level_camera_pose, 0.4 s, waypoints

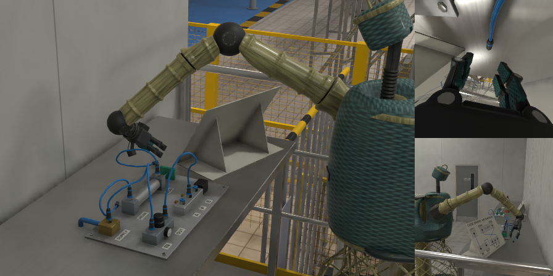R -175 964 2131, 49 66 57, -76 0 65, 53. Base. Camera 1036, 1 40 92, 100 -3 0
R456741783549566557424500565053 B500500500

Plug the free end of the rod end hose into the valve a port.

R457752782539565565415499552034
